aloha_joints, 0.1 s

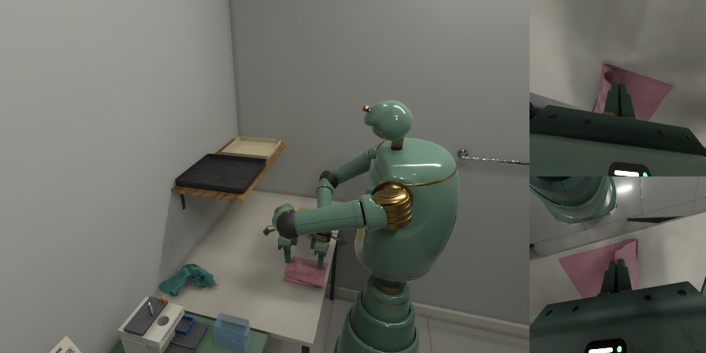R joints 61 8 -99 105 78 -90 126, 277 73 76, 0 20 -98, -3 98 20, 2. L joints 81 14 -111 85 108 -91 -76, 416 77 77, -10 16 -98, 3 -99 -17, 2. Torso joints 391. Base. Camera 110 1150 1010, 31 -85 -43, -94 -33 -3
[1.410, 0.238, -1.930, 1.481, 1.879, -1.582, -1.325, 0.02, 1.064, 0.131, -1.729, 1.827, 1.365, -1.569, 2.204, 0.02, 0.391, 0.000, 0.000, 0.000]

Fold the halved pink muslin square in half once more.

[1.386, 0.157, -1.946, 1.395, 1.881, -1.603, -1.307, 0.02, 1.025, 0.207, -1.726, 1.861, 1.288, -1.496, 2.144, 0.04, 0.391, 0.000, 0.000, 0.000]
